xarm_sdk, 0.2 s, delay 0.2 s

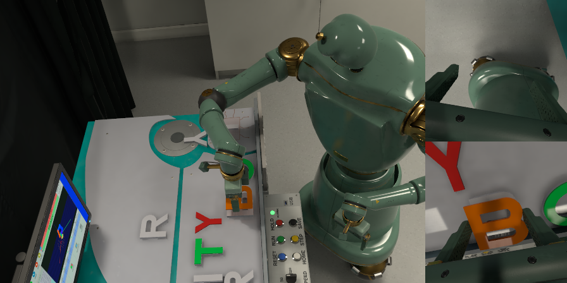R 565 -104 862, 0 0 -100, -71 -70 0, 79. L 282 146 537, 0 0 -100, 0 -100 0, 110. Camera 1076 525 2056, -39 -53 -75, -71 69 -12
right.set_servo_cartesian([565.5, -103.6, 861.8, 179.9, -0.2, -45.2])
right.set_gripper_position(607)
left.set_servo_cartesian([282.5, 146.0, 536.8, 180.0, 0.2, 0.0])
left.set_gripper_position(850)

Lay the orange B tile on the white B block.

right.set_servo_cartesian([566.8, -103.1, 847.7, 180.0, -0.2, -45.2])
right.set_gripper_position(531)
left.set_servo_cartesian([282.5, 145.9, 536.8, 180.0, 0.2, 0.0])
